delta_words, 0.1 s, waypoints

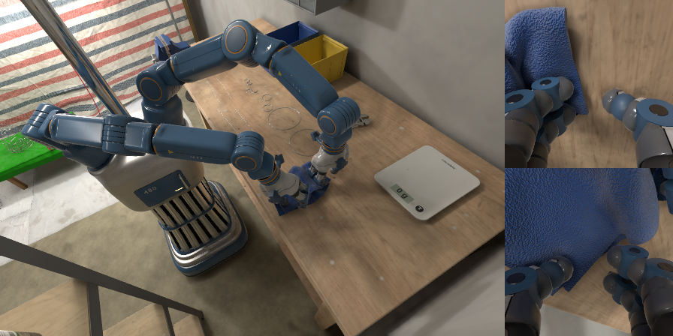R 24 606 332, 42 90 -10, 88 -44 -21, 29, tips 0 -26 116, 15 25 117, -15 25 117. L 139 613 417, 0 100 0, 88 0 47, 25, tips 0 24 116, 15 -23 118, -15 -24 117. Camera 642, -12 80 59, 99 14 0

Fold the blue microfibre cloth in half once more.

R down 5 tipaway 0 open 6t500494502i500500500m500501501 L right 22 down 3 away 8 tipright 1 open 1t500500500i500500500m500501500
